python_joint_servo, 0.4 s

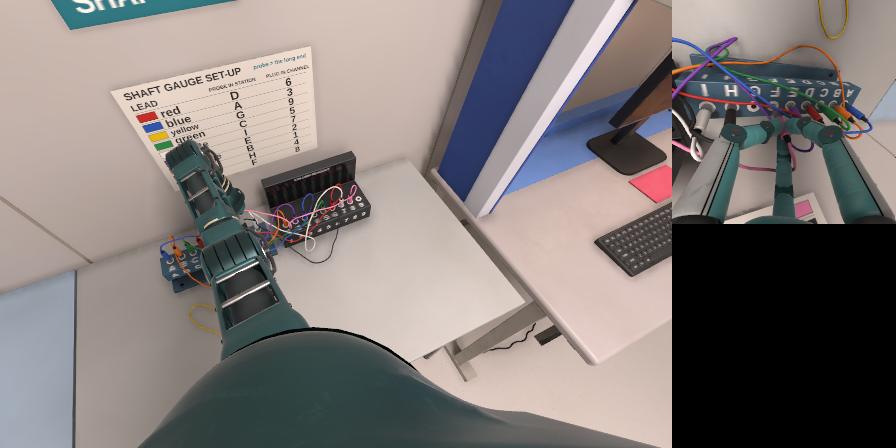R joints -19 50 48 -18 -107 -66, 599 193 1008, 5 34 -94, 15 93 34, 7, tips 0 -11 152, 9 5 153, -12 7 152. Torso joints 806. Base. Camera 100 -14 1689, 55 -11 -83, -20 -98 0
arm.servo_j([-0.337, 0.872, 0.838, -0.319, -1.867, -1.147])
arm.gripper.move(0.007)
arm.move_thumb(0.000, -0.011, 0.152)
arm.move_index(0.009, 0.005, 0.153)
arm.move_middle(-0.012, 0.007, 0.152)
torso.move(0.806)
base.move(0.000, 0.000, 0.000)

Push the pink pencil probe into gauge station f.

arm.servo_j([-0.337, 0.862, 0.859, -0.320, -1.877, -1.151])
arm.gripper.move(0.017)
arm.move_thumb(0.000, 0.011, 0.139)
arm.move_index(-0.018, -0.010, 0.131)
arm.move_middle(0.016, -0.009, 0.132)
